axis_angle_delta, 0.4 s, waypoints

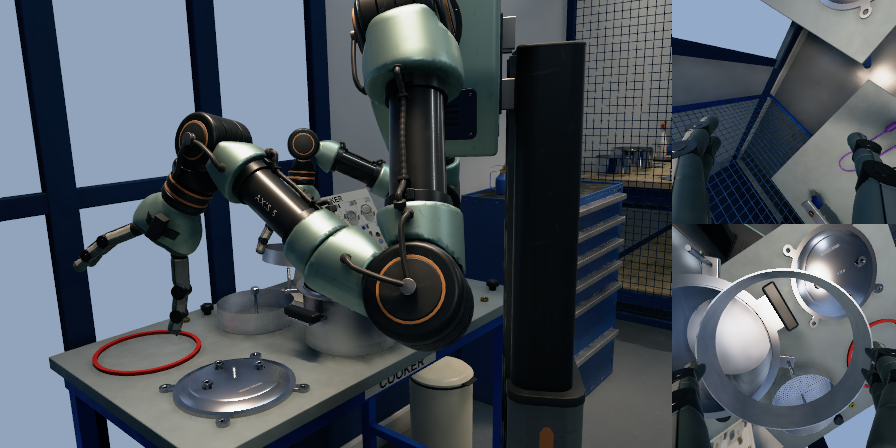R 378 -273 233, 6 14 -99, 86 49 12, 126, tips 0 -86 138, 12 85 139, -12 85 140. L 435 284 319, 58 0 -81, -81 0 -58, 126, tips 0 75 145, 12 -74 147, -12 -74 147. Base. Camera -15 954 556, 24 -95 -20, -97 -23 -4

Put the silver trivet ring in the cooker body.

right position: -7.0 -4.9 -0.2; rotation: -0.89 0.42 -0.17 8.3; thumb: 0.0 2.4 1.0; index: 0.0 -1.7 0.7; middle: 0.0 -1.7 0.7
left position: -0.1 0.0 0.0; rotation: 0.85 -0.35 0.40 0.1
base: 0.0 0.0 0.0
